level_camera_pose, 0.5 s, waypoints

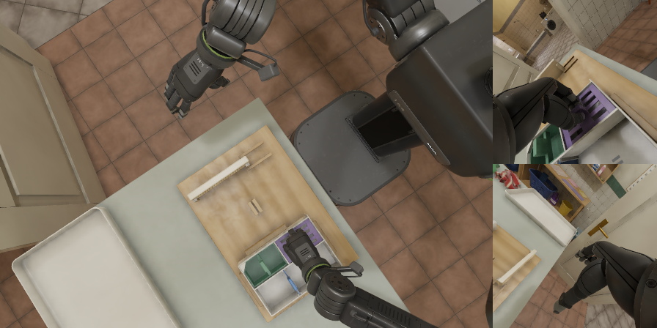R -76 607 176, 0 100 0, -82 0 -57, 81, tips 13 -10 103, 18 89 104, 3 90 105, -11 90 102, -24 88 86. L 135 889 -111, -1 100 -2, 51 -1 -86, 6, tips 13 -28 104, 19 -47 105, 5 -46 104, -9 -36 47, -18 -35 42. Base. Camera 963, 0 100 9, 100 0 0
R481652294500600500418500443081t500500500i500500500m500500500r500500500l500500500 L534722222499600498551499414006t500500500i500500500m500500500r500500500l500500500 B500500500

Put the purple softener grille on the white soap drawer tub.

L534722222499600498551499414012t500503500i500496501m500496500
